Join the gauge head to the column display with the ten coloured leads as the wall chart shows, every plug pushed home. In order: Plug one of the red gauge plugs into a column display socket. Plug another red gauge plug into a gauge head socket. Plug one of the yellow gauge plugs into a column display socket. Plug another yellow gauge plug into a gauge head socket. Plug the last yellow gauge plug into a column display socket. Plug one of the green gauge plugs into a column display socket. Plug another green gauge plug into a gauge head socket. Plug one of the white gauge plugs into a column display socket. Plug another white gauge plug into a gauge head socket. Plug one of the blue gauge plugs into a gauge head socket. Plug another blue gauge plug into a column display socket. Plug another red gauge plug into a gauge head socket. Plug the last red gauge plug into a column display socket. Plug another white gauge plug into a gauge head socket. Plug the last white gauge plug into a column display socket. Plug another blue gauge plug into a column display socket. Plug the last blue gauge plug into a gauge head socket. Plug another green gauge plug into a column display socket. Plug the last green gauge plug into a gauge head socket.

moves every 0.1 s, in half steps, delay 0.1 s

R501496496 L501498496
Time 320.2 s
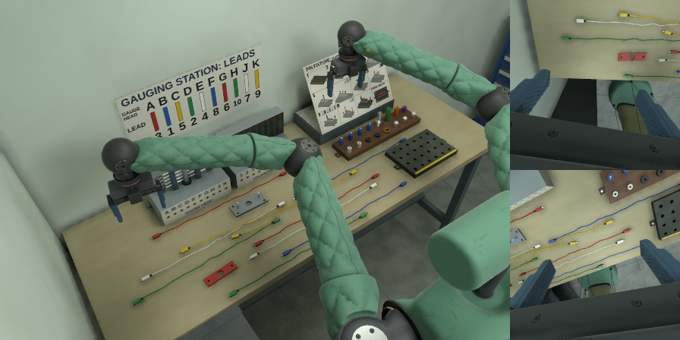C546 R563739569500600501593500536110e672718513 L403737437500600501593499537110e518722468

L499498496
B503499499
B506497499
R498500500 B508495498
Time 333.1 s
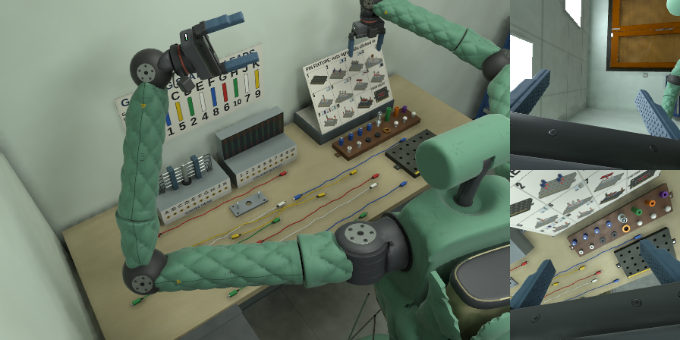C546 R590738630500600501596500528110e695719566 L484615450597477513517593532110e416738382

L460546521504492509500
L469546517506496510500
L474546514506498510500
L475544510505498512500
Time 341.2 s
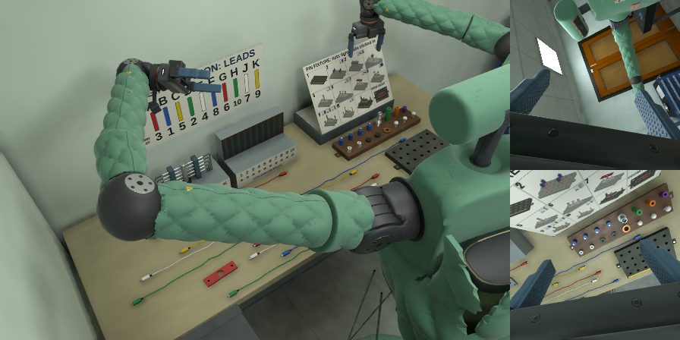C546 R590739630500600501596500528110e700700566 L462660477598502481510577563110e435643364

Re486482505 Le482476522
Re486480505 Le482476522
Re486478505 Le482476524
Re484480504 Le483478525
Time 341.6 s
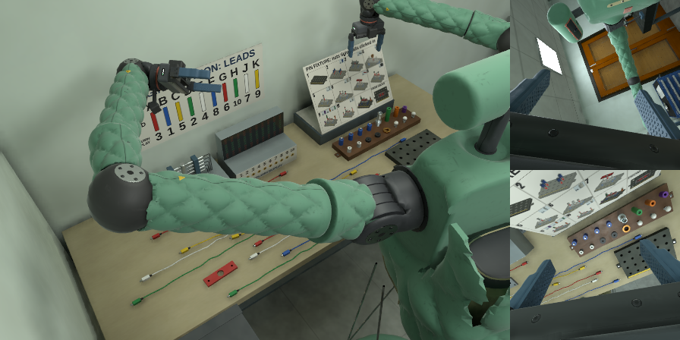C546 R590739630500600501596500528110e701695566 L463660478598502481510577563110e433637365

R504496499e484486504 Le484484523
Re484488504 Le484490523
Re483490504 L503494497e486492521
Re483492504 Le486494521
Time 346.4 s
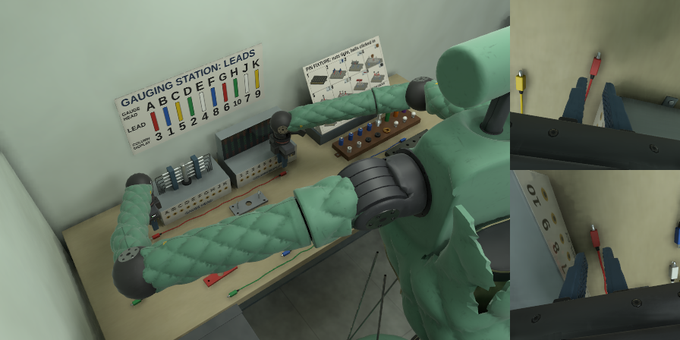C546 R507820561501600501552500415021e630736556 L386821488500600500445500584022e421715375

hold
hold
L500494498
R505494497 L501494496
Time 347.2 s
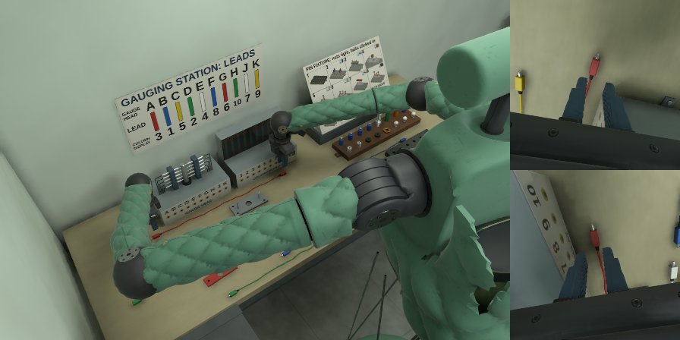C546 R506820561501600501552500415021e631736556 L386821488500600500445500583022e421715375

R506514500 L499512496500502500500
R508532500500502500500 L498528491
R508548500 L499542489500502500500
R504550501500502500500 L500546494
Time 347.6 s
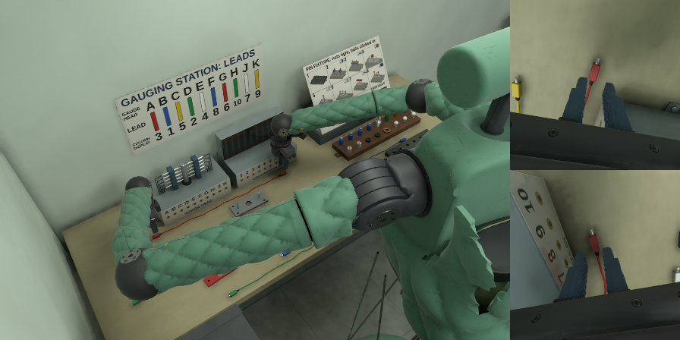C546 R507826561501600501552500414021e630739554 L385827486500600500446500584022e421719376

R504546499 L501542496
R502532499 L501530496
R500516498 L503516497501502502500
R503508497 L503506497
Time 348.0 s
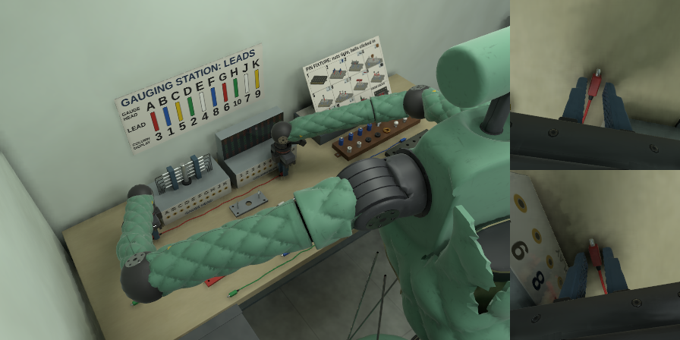C546 R507834562501600500551500414021e629742552 L385835486500600500447500585022e422724377

hold
R502498499
R502496499500500500479 L500496498500500500478
hold
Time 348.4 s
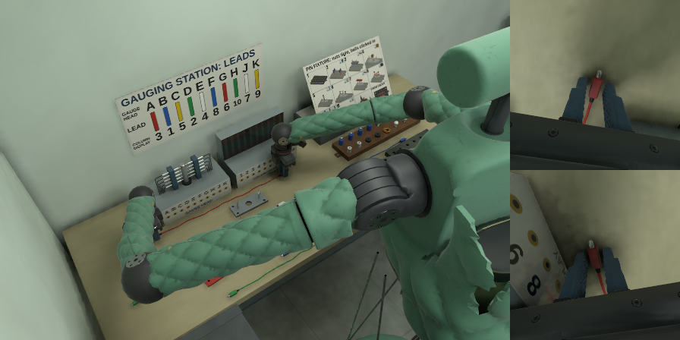C546 R507835561501600500551500414021e629743552 L385835486499600501447499585022e422724377

R502498499
hold
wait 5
L505496497
hold
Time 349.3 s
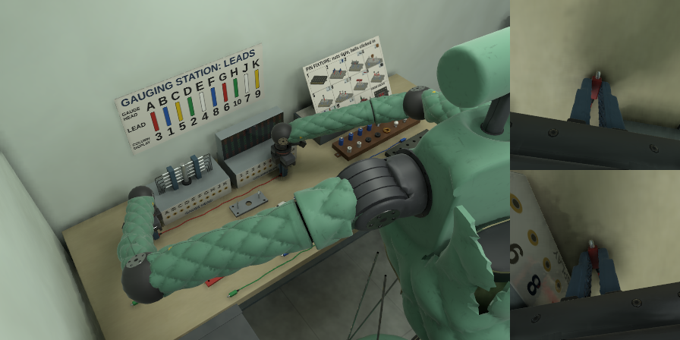C546 R507835561501600500551500414011e629743552 L385835486500600501447499585011e422724377

hold
hold
R504472499e490500498 L500470498
R504444499500498500500 L500442498500502500500
R499420498500488500500 L503418497500512500500
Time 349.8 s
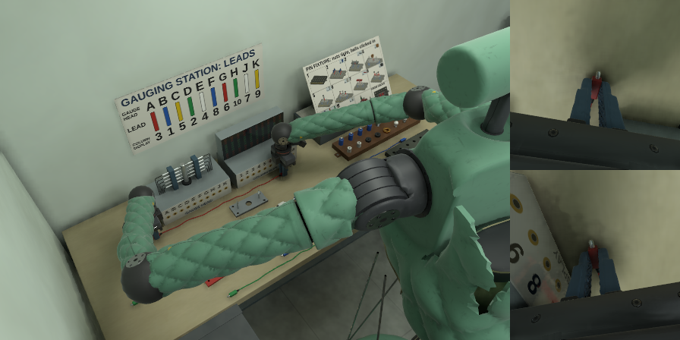C546 R507831561501600500551500414011e630741553 L384832486499600501447499585011e421720376

R490410491500474500500 L511414499500526500500
R478438482500454500500 L519440505500546500500
R465470475500434500500 L526470513500564500500
R456490470500422500500 L529490517500576500500
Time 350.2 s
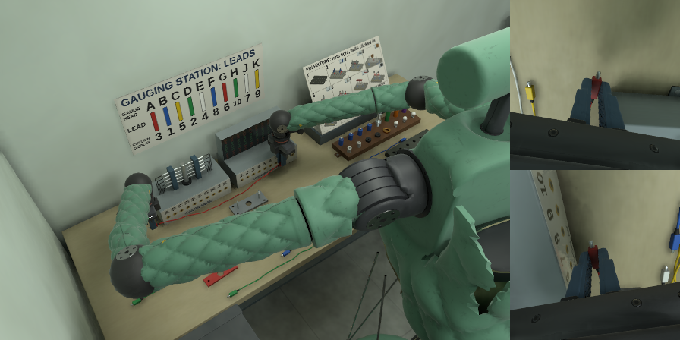C546 R504817559501600501571500430011e626733556 L387818487499600501470499595011e420712375

R453494474500420500500 L530494520500578500500
R452496471500418500500 L535496517500580500500
R455498474500420502500 L535496515500580500500
R452496476500418502500 L535494515500582500500
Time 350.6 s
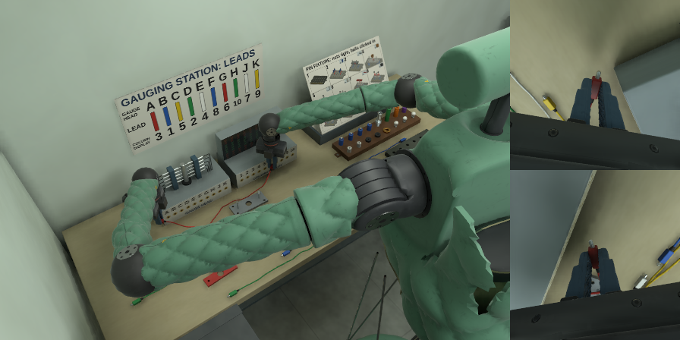C546 R493817554501600501598499482011e616729553 L392818491500600501527499596011e420714376

R456498477500420500500 L533494515500578500500
R460506478500424500500 L526500513500574500500
R468514482500434500500 L518512509500564500500
R481530487500454502500 L513528507500546500500
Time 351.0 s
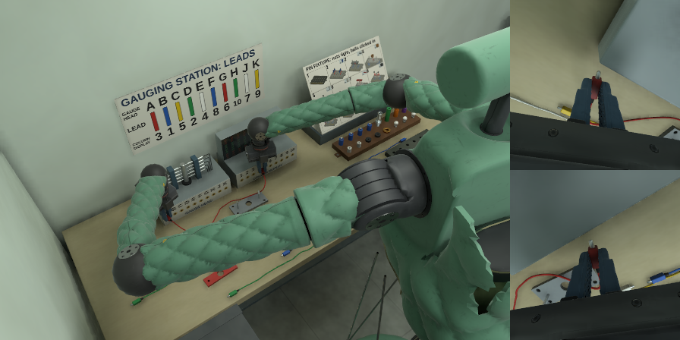C546 R483818549500600501593500537011e605728549 L398818495501600500574499567011e420717378

R494540492501474502500 L507538504502524500500
R499534496 L504532499501510502500
R501518496500496500500 L503518497
R503506497 L503506497
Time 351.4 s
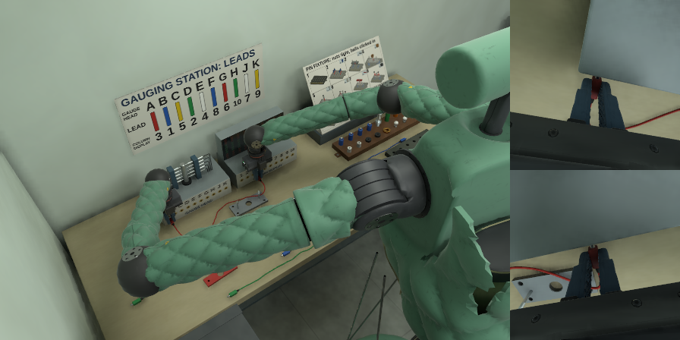C546 R480826548499600501585500553011e603731546 L399826496500600501585499553011e421721379

hold
hold
hold
hold
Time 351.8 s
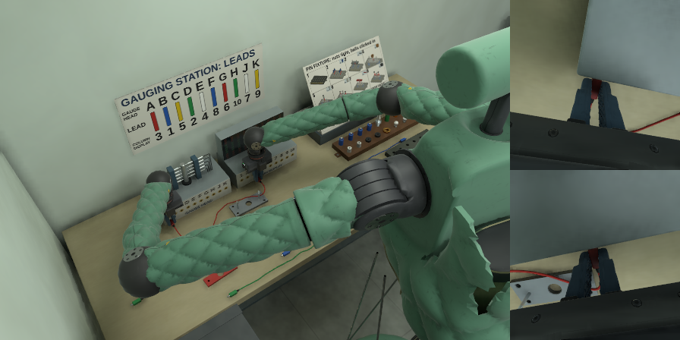C546 R481827548500600501585500553011e603731546 L399827496500600501584500554011e421721380

hold
R500496502 L501494502
R497496505 L499494506
R496494509 L498496508
R496494509 L496496509
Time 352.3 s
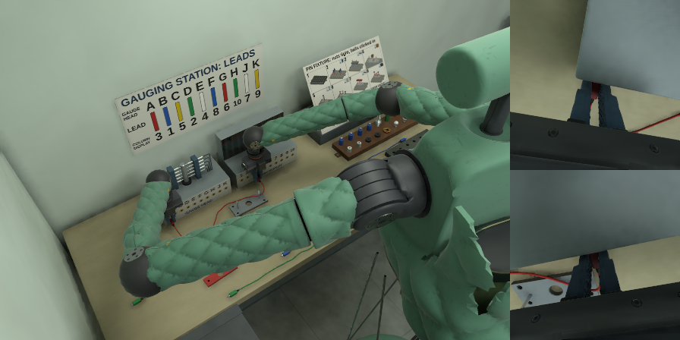C546 R480827549500600501585500553011e602731545 L398827497500600501584499554011e421722381

R496494507 L496496509500500500500
R497496505 L496494507
R498500510502502500500 L496494507
R497502512 L493494511
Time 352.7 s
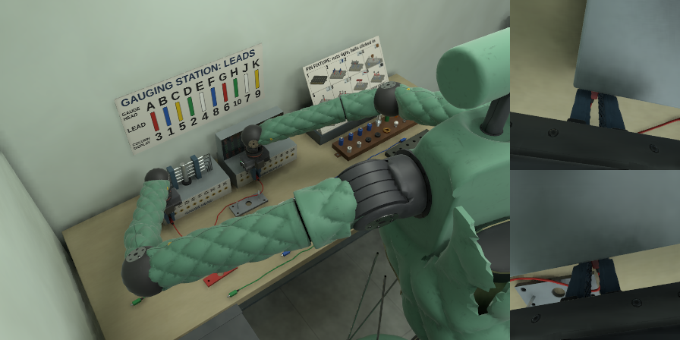C546 R478826550500600501585500553011e600731544 L397827498501600500585499553011e422724382

R497502514 L493494513
R497500514 L490494514
R497500512
hold
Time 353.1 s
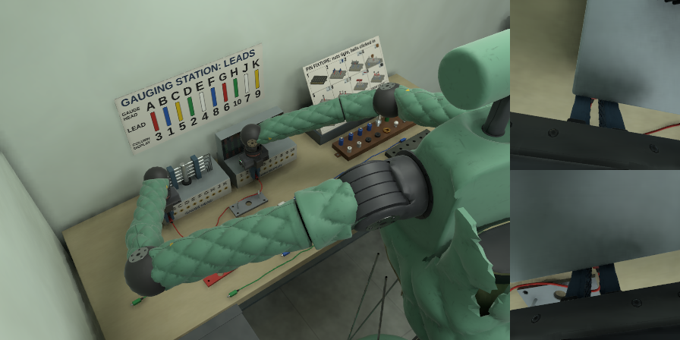C546 R478826551500600500585500553011e599731543 L397826500501600499585499553011e422726384

hold
R501500502 L498496501
R504500499502500500515 L500496498503500503515
R504500499502500500507 L502496499503500503507
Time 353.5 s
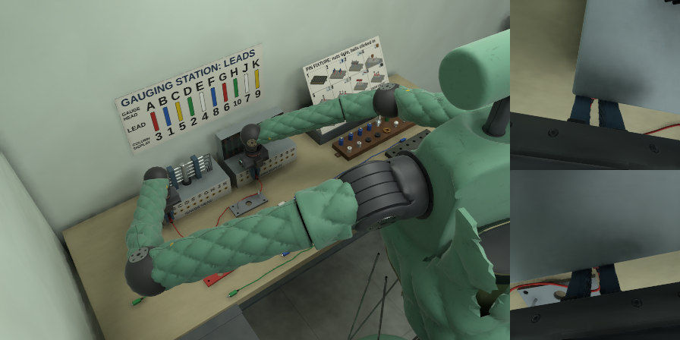C546 R478826551500600500585500553011e599731543 L397827500501600500585499553011e422726384

hold
hold
hold
L503494497500500500500
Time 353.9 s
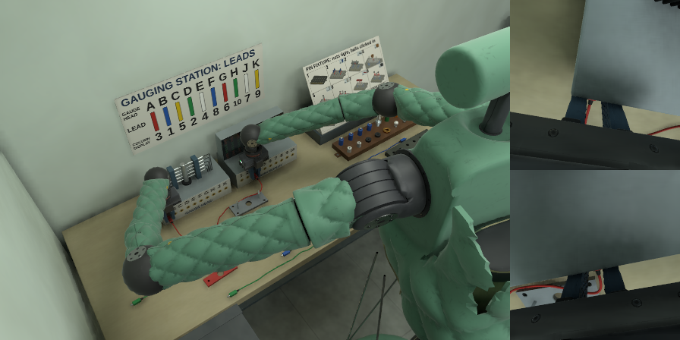C546 R478827552500600501585500553018e600731544 L397827500500600501585499553018e422725383

R505492497 L503492497
R506480491 L506480493
R510466486 L510466486
R518456478e507494504 L518456476
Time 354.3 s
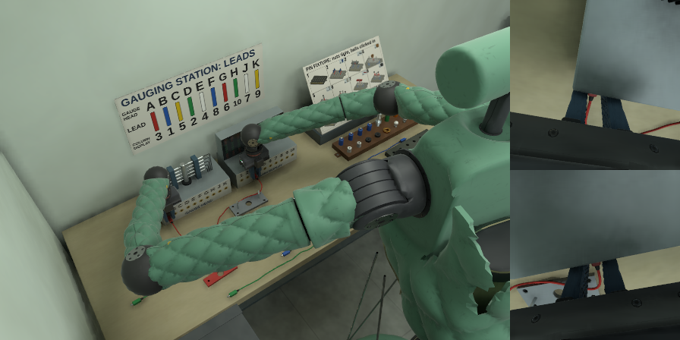C546 R478823550500600501585500553018e601729546 L397823499500600501585499553018e421722381

R528454470500504500504 L525456467500496500504
R542468471500516500500 L523468465500486500500
R555484477500532500500 L518486468500472500500
R569496478498550500500 L518496468500456500500
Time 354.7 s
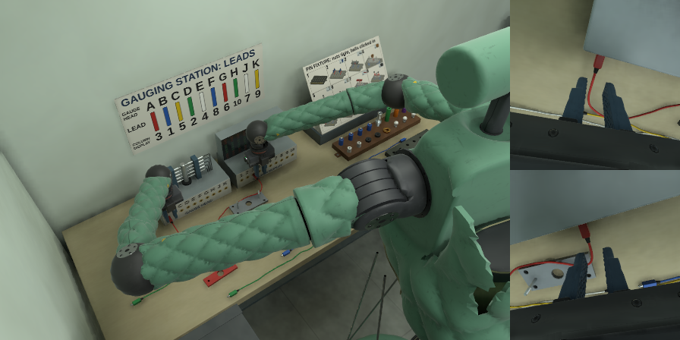C546 R487817545500600502591500542022e610728551 L402818492500600501579499562022e420712376

R582500477498566500500 L519498464500444500500
R589500475500574500500 L519494464500438500500
R591498473500574500500 L522494462500436500500
R596496472498574500500 L522492462500434500500
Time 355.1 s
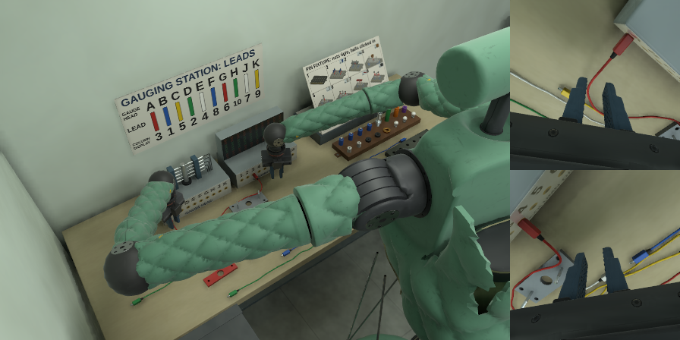C546 R504817540500600502600500493022e627731557 L406818484500600501545500589022e419703372

R595498474498574500500 L522494462500436500500
R593498474500576500500e577536505 L522494462500436500500
R593496476500574500500e576538501 L520496462500436500500
R590498477500574500500 L520500462500436498500
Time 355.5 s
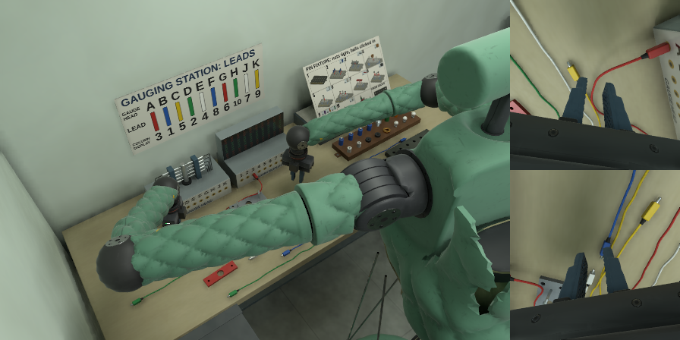C546 R524817535500600501581500442022e646737559 L410817476499600500499500600022e419694369

R591502475498574500500 L519502464500436500500
R580514477499570498500 L517510467500440500500
R563520481500562498500 L515516475500448500500
R538516489500542500500 L508512484500464500500
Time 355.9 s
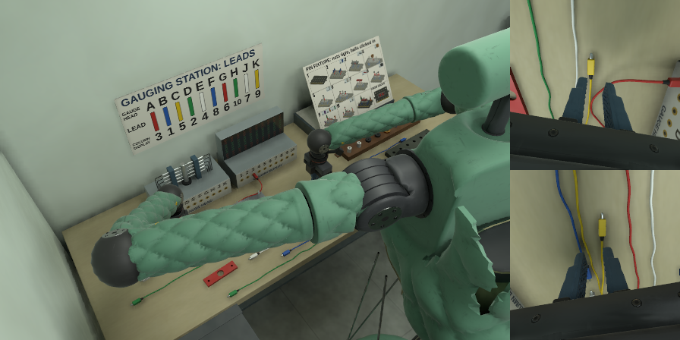C546 R541820530501600500543500410022e662744557 L414820470499600500457500590022e419689368

R522510495500522500500 L504506493500480500500
R509504498500508500500 L503500497500492500500
hold
L502496499
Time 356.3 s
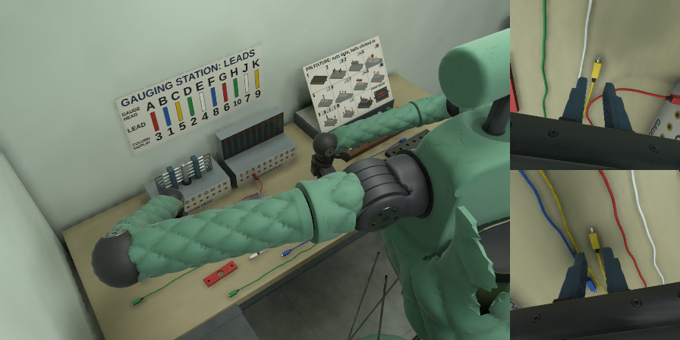C546 R543821530501600500533500406022e665747556 L414821469500600500449500586022e419689368

R502496499
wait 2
R503512497500504500500 L500514498500496500500
R505528497500506500500 L499532498500494500500
R507544498500506500500 L500546498500494500500
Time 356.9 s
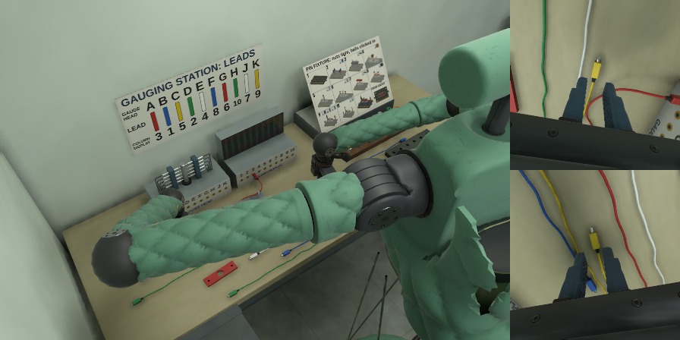C546 R543823530501600500532500405022e665748555 L414823469500600500447500585022e419692368

R507548498500504500500 L502546499
R505544497 L504542499
R502528499 L503530497501498502500
R502518499 L503518497
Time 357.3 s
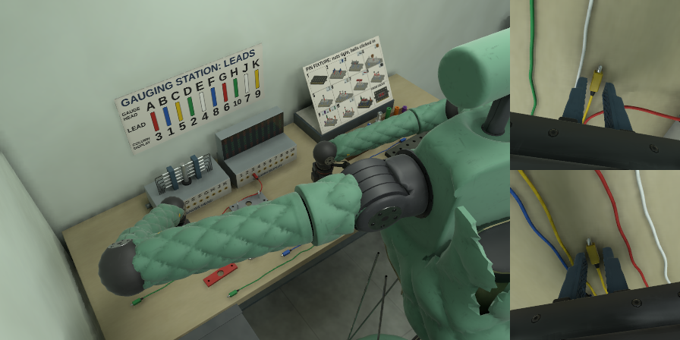C546 R544833530501600500530500404022e665752553 L414833469500600500445500584022e419701369

R504510499 L502508499
R504502499 L502500499500500500500
L502498499
hold
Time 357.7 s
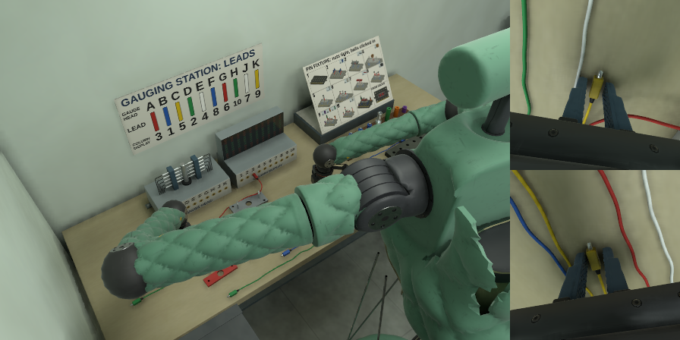C546 R544835530501600500530500404022e665753553 L414836469499600500445499583022e420702369

R502498499500500500478 L502496499500500500478
hold
hold
hold
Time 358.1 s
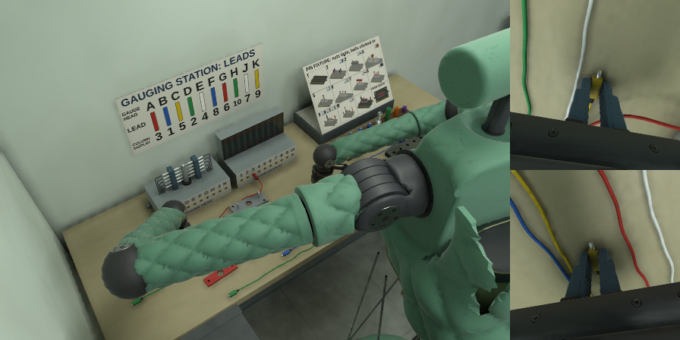C546 R544835530501600500530500404011e665753553 L414836469500600500445500583011e419702369

hold
hold
R502478499 L502478499
R500454502500498500500 L506456501500502500500
R498416510500488500500 L511414515500510500500
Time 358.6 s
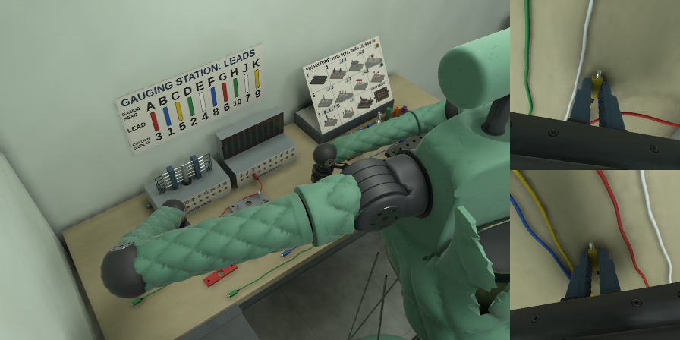C546 R544831530501600500530500405011e665751554 L414832470500600500445500584011e419699369

R493384519500476500500 L519382532500522500500
R484368537500456500500 L531364557500540500500
R476374554500436500500 L545372575500556500500
R464396563500426500500 L556398588500564500500
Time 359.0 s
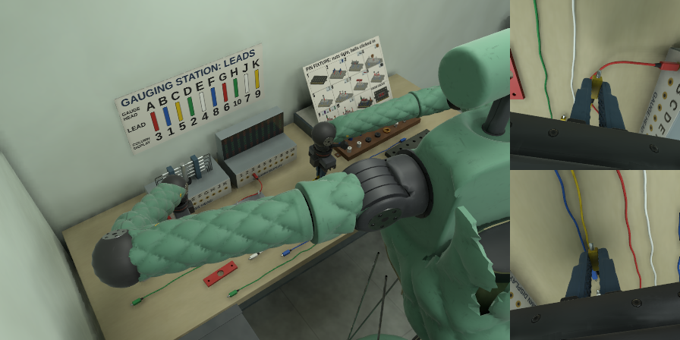C546 R540806538501600501558500419011e663734562 L420806481499600501470499596011e418690369

R455428565500424500500 L562430590500566500500
R450460562500422500500 L563464592500568500500
R451482562500422500500 L563486594500570500500
R455496557500422500500 L565498595500568500500
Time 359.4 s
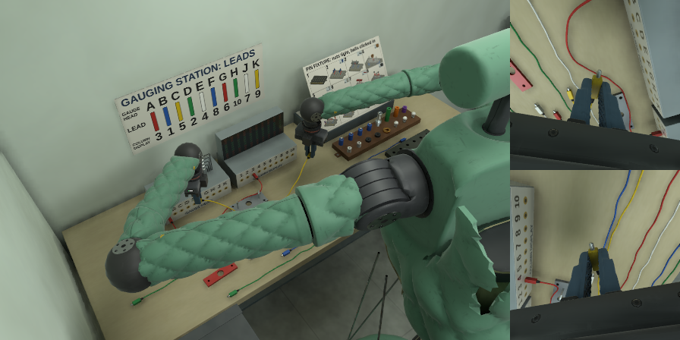C546 R529796551501600501593499463011e654722565 L432797500500600500520500598011e419713378

R459502558500420502500 L569502594500568500500
R460520560501420502500 L571518588502568500500
R464544563501422502500 L572540584502568500500
R467576549502428500500 L559572570501562502500
